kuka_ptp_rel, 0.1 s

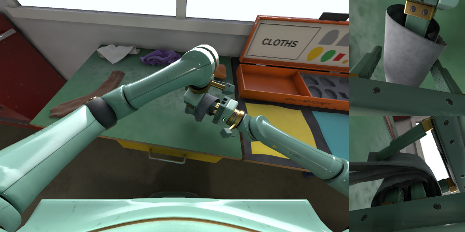R joints 25 53 -46 120 143 -5 173, 476 -97 907, 58 82 -3, 0 3 100, 12. L joints 71 -2 -65 93 90 -127 -4, 483 -95 897, 25 -18 -95, -78 55 -30, 84. Torso joints 260. Base. Head 0 57. Camera 169 0 1280, 54 0 -84, 0 -100 0

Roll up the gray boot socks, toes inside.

R: GRIP(11.8)
L: GRIP(78.0)
